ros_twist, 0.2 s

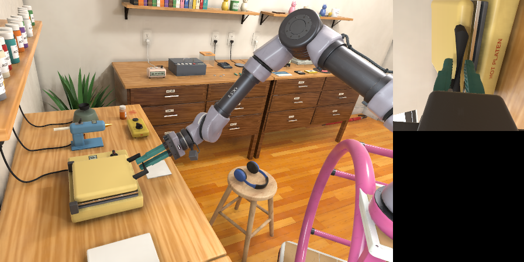R 218 -807 103, 64 -65 -42, -29 29 -91, 16. Camera 816 -437 618, -83 -28 -48, -36 93 9

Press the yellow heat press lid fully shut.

twist: {linear: {x: 0.000, y: 0.001, z: -0.012}, angular: {x: -0.03, y: -0.03, z: 0.00}}
gripper: {position: 0.008}
